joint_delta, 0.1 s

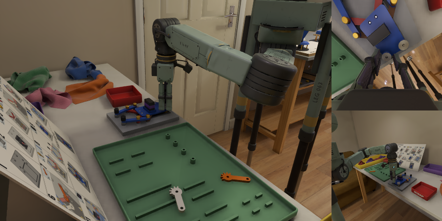R joints -21 95 76 127 78 98 128, 497 -254 57, 0 0 -100, -82 -57 0, 33. Torso joints 590. Camera 1118 265 436, -68 -57 -45, -64 76 1

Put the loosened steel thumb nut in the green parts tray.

R500506502500498495451485
